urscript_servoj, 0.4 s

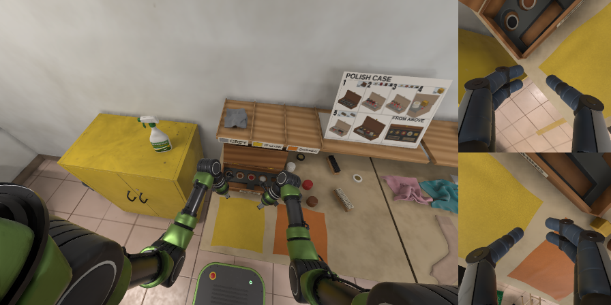R joints -6 5 83 31 -104 55, 476 -129 908, 14 0 -99, 66 -74 10, 31, tips 0 -25 145, 12 23 146, -12 24 146. L joints -11 3 95 27 -103 52, 500 102 963, 34 1 -94, -71 -65 -27, 32, tips 0 25 146, 12 -24 147, -12 -24 147. Torso joints 814. Base. Camera 106 10 1811, 59 9 -80, 14 -99 0
servoj([-0.0975, 0.0870, 1.4494, 0.5463, -1.8140, 0.9541]) # right
rq_move(192) # right
set_thumb([0.000, -0.025, 0.145]) # right
set_index([0.012, 0.023, 0.146]) # right
set_middle([-0.012, 0.024, 0.146]) # right
servoj([-0.1905, 0.0454, 1.6616, 0.4645, -1.8060, 0.9045]) # left
rq_move(190) # left
set_thumb([0.000, 0.025, 0.146]) # left
set_index([0.012, -0.024, 0.147]) # left
set_middle([-0.012, -0.024, 0.147]) # left
set_torso([0.814])
set_base([0.000, 0.000, 0.0000])

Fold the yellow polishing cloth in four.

servoj([-0.1397, 0.2276, 1.1515, 0.5503, -1.7549, 0.9194]) # right
set_index([0.012, 0.024, 0.146]) # right
servoj([-0.1584, 0.1816, 1.2653, 0.5433, -1.7581, 0.9226]) # left
rq_move(189) # left
set_thumb([0.000, 0.026, 0.146]) # left
set_middle([-0.012, -0.025, 0.147]) # left
